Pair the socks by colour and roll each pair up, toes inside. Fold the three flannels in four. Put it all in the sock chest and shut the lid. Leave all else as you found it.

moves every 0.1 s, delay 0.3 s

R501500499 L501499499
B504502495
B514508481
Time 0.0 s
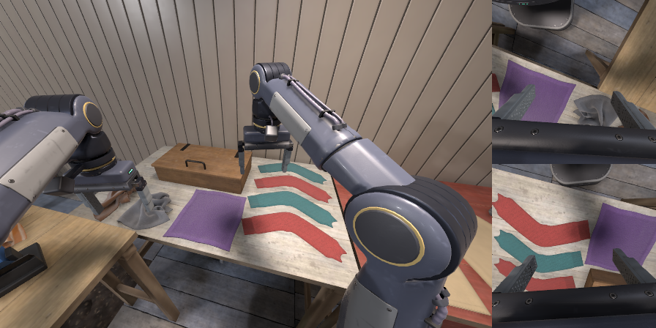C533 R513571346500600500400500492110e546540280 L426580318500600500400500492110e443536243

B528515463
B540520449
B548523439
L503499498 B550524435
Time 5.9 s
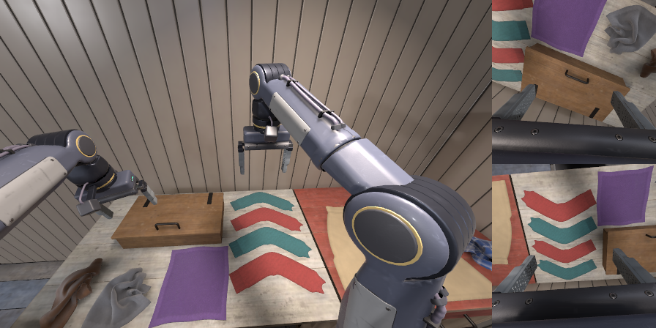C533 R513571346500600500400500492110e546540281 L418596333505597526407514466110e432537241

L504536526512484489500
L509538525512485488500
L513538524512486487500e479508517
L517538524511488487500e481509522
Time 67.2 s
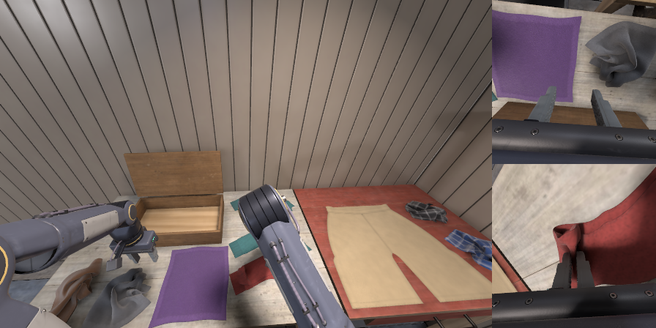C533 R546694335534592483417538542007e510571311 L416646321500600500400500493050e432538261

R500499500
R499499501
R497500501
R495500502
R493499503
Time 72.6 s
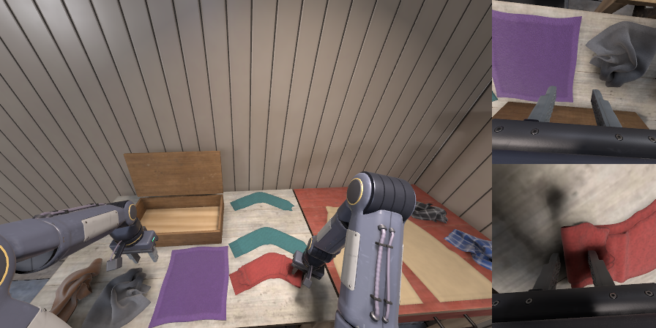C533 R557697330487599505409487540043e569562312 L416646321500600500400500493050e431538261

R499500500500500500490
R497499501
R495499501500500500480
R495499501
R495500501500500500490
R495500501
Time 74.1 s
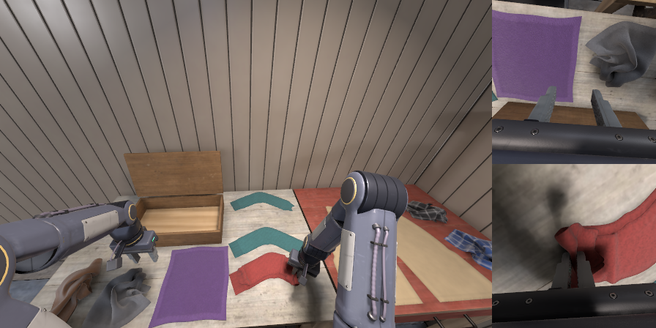C533 R553696331487599505409486540008e566562313 L416646321500600500400500493050e431538261

R494485502497497493500
R493485503497497491500
R493488503497497490500
R492492503496497490500
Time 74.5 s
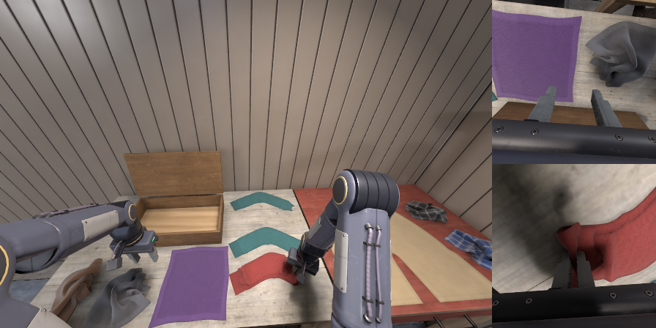C533 R553694331492600503408492539008e558559312 L416646321500600500400500493050e431539261

R491494504496496488500
R489496504496496487500
R487497504496496487500
R487498504496496487500
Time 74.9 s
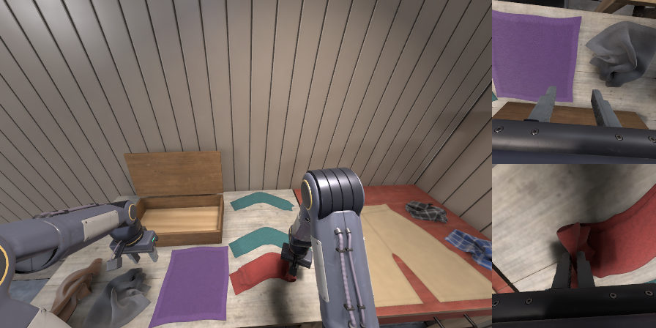C533 R550689333506600498406506535008e539556309 L416646321500600500400500493050e432538261

R488499503496495486500
R489501503497495487500
R489503503497496488500
R489506502497497488500
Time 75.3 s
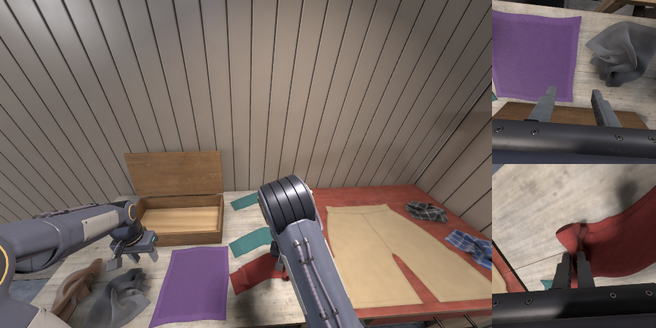C533 R544687335525597493408526528007e517561306 L416646321500600500400500493050e432538261

R490508502497497489500
R492509502498497490500
R493509501498497491500
R495507500498498494500
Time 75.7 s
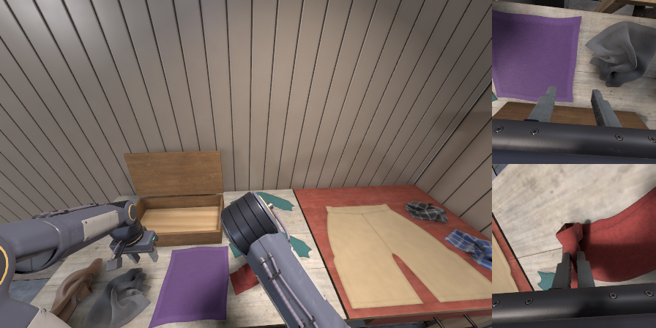C533 R539689337543590490413544521007e500570302 L416646321500600500400500493050e432538261

R497505500499499496500
R499503500500499498500
hold
hold
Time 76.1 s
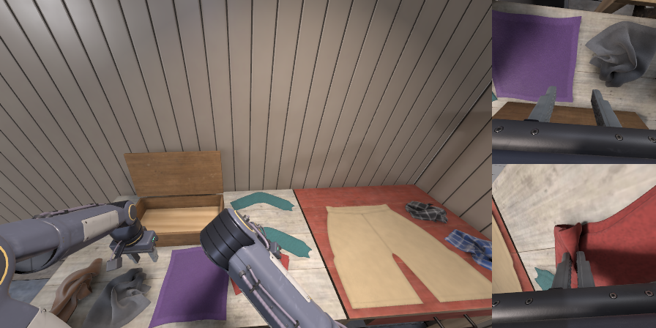C533 R536692337555583489419556516007e491580300 L416646321500600500400500493050e432538261

hold
hold
hold
R502500499
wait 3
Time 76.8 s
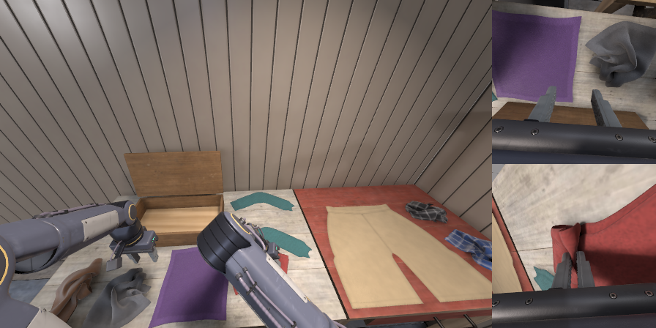C533 R536693338556582490419557515007e490581300 L416646321500600500400500493050e432538261

hold
R501499500500500500516
hold
R499499500
R497499500
R494499500
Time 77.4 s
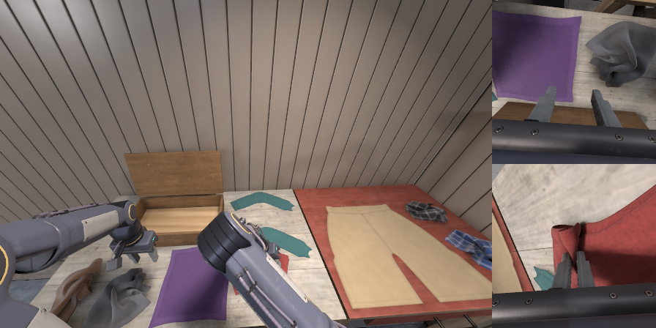C533 R536693338556582490419557515007e490581300 L416646321500600500400500493050e432538261

R492499501
R490498501
R489497501
R489494502
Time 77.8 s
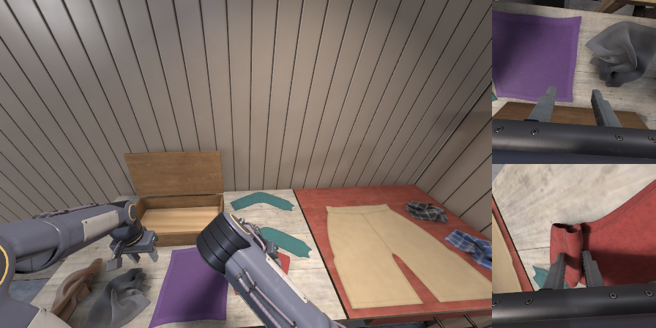C533 R534693338556582490419557515023e489581300 L416646321500600500400500493050e432538261

R490490502500500500504
R492485501
R495483500500500501508
R497487500501499507500
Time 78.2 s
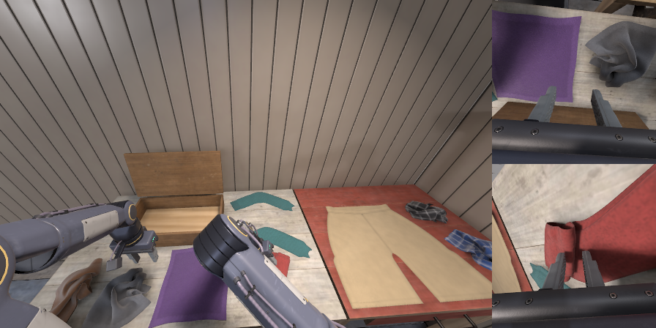C533 R529691339556582490419557515023e488581298 L416646321500600500400500493050e432538261

R499492500502498513504
R502495499502497516500
R504495499502497516503
R505495498502498516500
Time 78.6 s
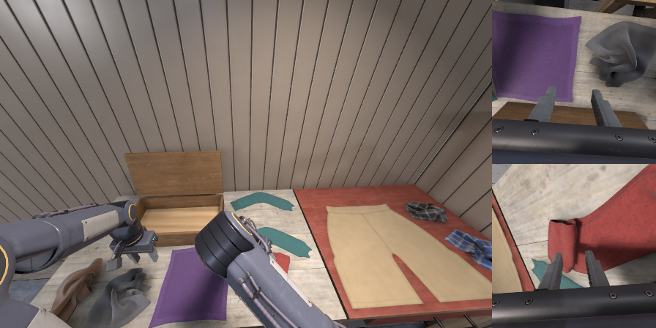C533 R527685339551585491416552515035e491576296 L416646321500600500400500493050e432538261

R508496498502498516504
R511497497502497516500
R513498497502497516500
R514498496502498515500
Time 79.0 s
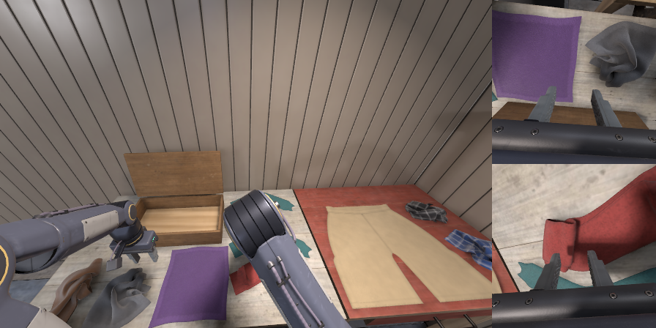C533 R528684339530595495406530513042e504564298 L416646321500600500400500493050e432538261

R514498496502498513504
R512499497501499509500
R508499498501499506500
R505499499
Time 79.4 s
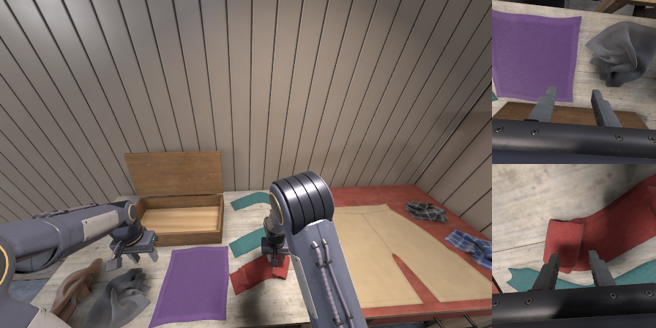C533 R533683338508600499401508509046e525555303 L416646321500600500400500493050e432539261

hold
hold
hold
R502500498500503502500
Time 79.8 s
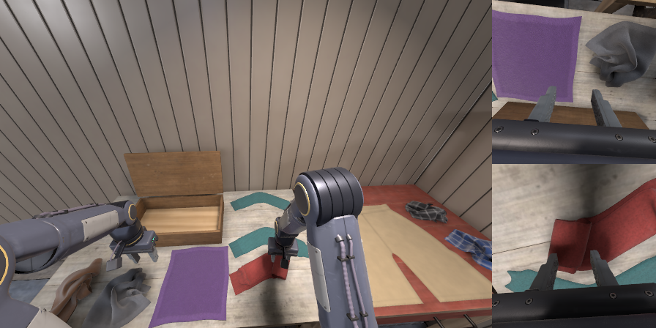C533 R536683338501600500400501508046e537553304 L416646321500600500400500493050e431538261

R505501497500506504500
R508503497501509505500
R509505497501512506500
R510507496501513507500
R510509496502512508500
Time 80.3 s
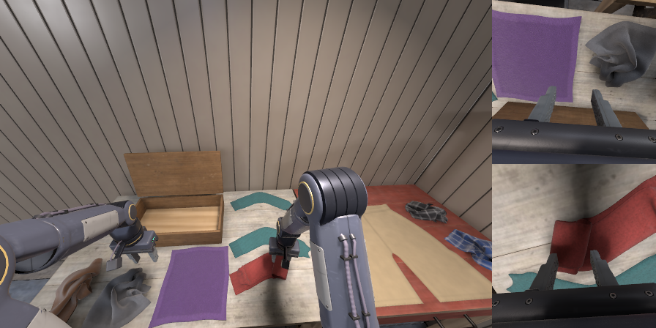C533 R537683337498600500401498512046e539553305 L416646321500600500400500493050e432538261

R510514497503511508500
R509516497503509507500
R505516498502506506500
R501513499501503504500
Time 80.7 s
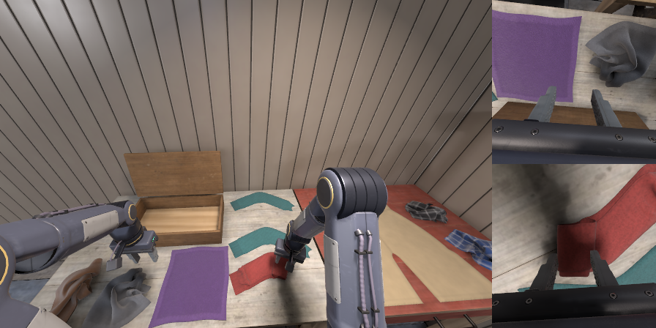C533 R541686336488599503405488529046e551554307 L416646321500600500400500493050e432538261

R499512500
R499509500
R498506500
R498503500
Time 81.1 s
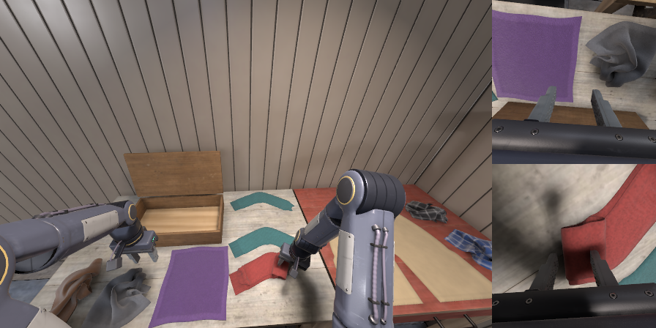C533 R543693336481598507410479538046e563560312 L416646321500600500400500493050e431538261

R499502500
hold
hold
hold
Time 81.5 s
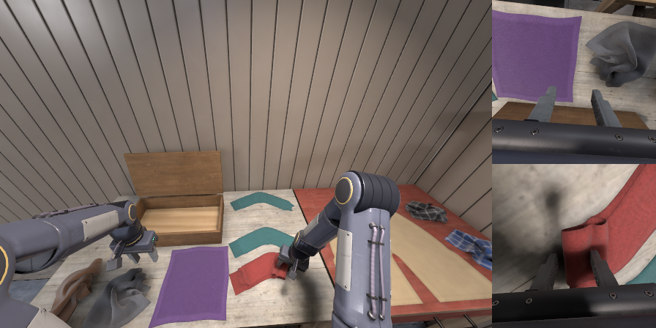C533 R542696336480598507410479538046e564563314 L416646321500600500400500493050e431539261

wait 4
R500501499
hold
R500500499
hold
hold
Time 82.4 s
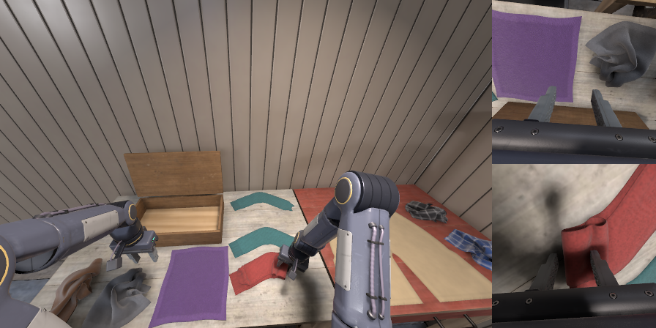C533 R542696336480598507410479538046e564563315 L416646321500600500400500493050e431538261

hold
R499500500500500500490
R497500500
R495499501500500500479
R494498502
R494498502500500500474
R495499501
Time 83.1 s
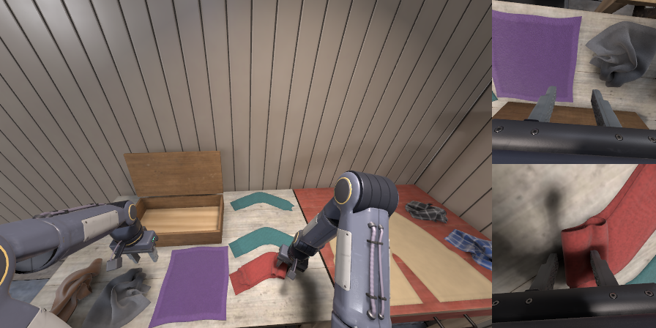C533 R541696336480598507410479538046e564563315 L416646321500600500400500493050e431538261

R495499501500501500492
R496500501500500500493
R498500501500500499495
R499500500501500500495
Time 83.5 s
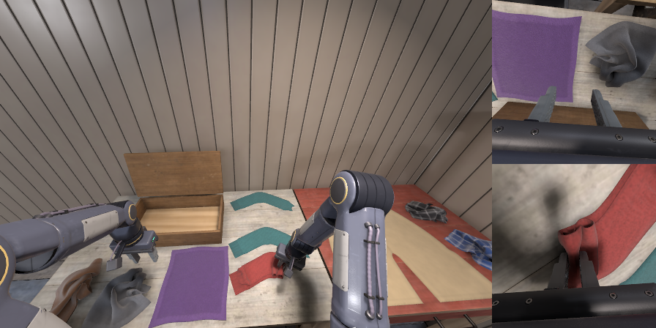C533 R539695337480598507410479538010e561563315 L416646321500600500400500493050e432539261

R500500500501500500495
R501500499500500500500
R500500499500500500495
R500500500500500500495
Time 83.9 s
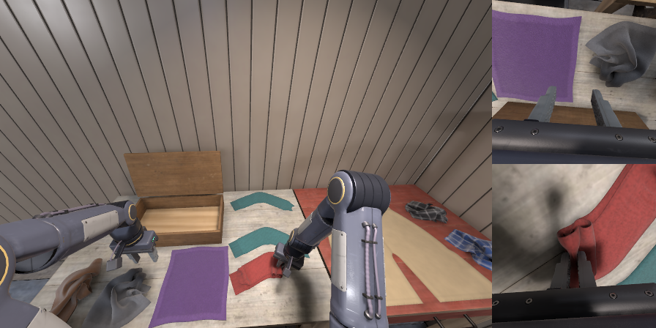C533 R538695338480598508410479538010e560562315 L416646321500600500400500493050e432538261

R500500500500500500495
hold
R500500499
hold
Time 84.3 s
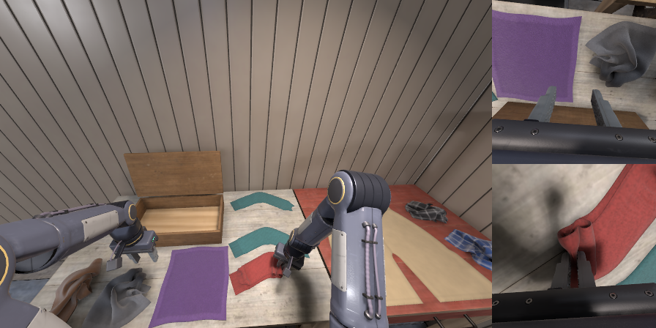C533 R538695338480598508410479538009e560562315 L416646321500600500400500493050e432538261

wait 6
R499497500499499498500
R498493500499497496500
R495488501498495493500
R494484501497493490500
R493484501497492489500
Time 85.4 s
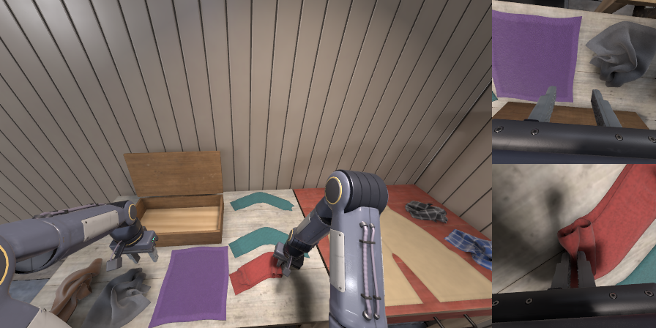C533 R538694338482598507409481537009e558562315 L416646321500600500400500493050e431539261

R492488499497492489500
R492492499498491489500
R492495499498490488500
R491497499499489488500
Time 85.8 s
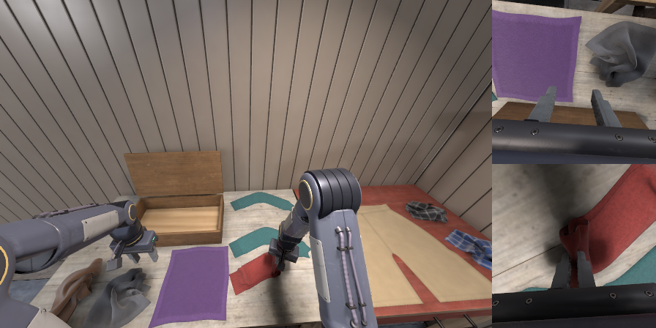C533 R535689339495600502404495528009e541557310 L416646321500600500400500493050e432538261

R489497499499487488500
R489497499499487488500
R489498499499488488500
R489499498500488488500
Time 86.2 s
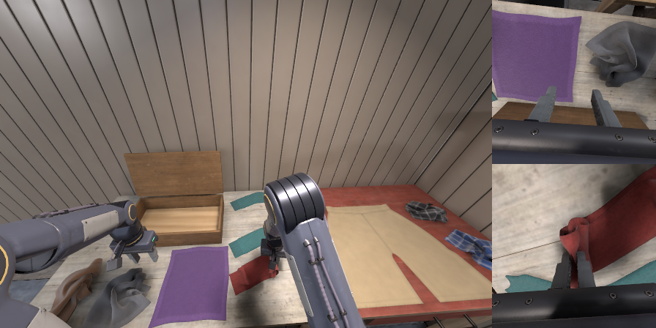C533 R531687338512599500402512514008e522558305 L416646321500600500400500493050e432538261

R489499499500488488500
R489501498501487488500
R489504498502487488500
R490507497503488488500
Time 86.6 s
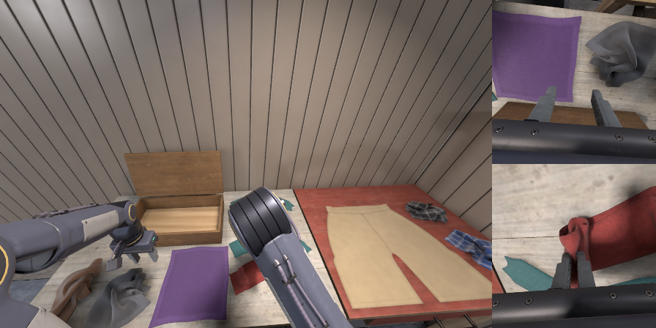C533 R526686338529596502404529496008e506562298 L416646321500600500400500493050e432538261

R489508497503488489500
R490509497502489490500
R492509497502491491500
R494507497501493493500
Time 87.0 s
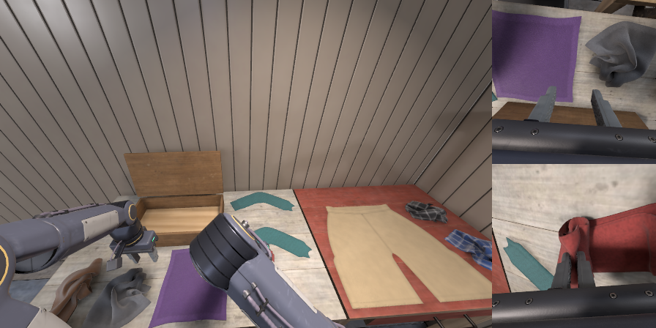C533 R522688338545589512413546480008e491569289 L416646321500600500400500493050e432538261

R496504498501495496500
R498503499
R500501499500499499500
hold
